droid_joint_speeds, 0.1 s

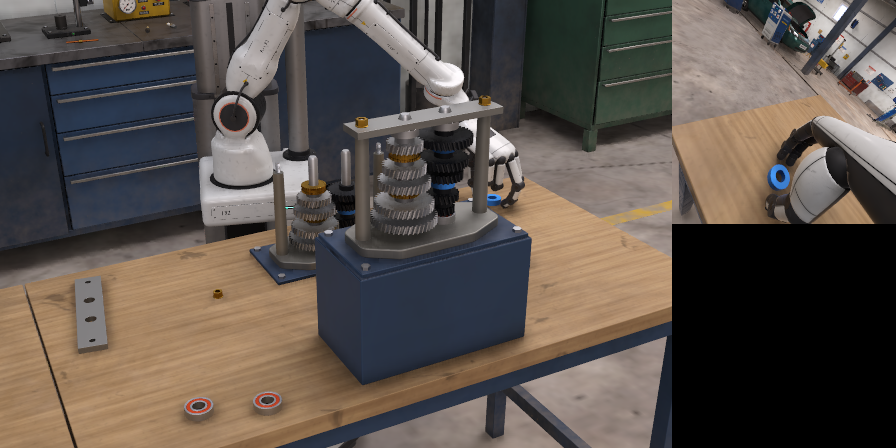R joints -75 21 111 -60 28 70, 273 586 821, 0 0 -100, 74 67 0, 60, tips 21 26 177, 34 107 178, 9 107 178, -14 57 94, -30 55 85. Torso joints 425. Base. Camera 2159 -73 1676, -90 13 -43, 16 99 -2

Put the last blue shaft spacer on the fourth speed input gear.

[0.00, -0.01, 0.00, 0.01, 0.01, -0.01, 0.66, 0.000, 0.053, 0.000, 0.000, -0.053, 0.000, 0.000, -0.055, 0.000, 0.000, 0.000, 0.000, 0.000, 0.000, 0.000, 0.000, 0.000, 0.000, 0.00]
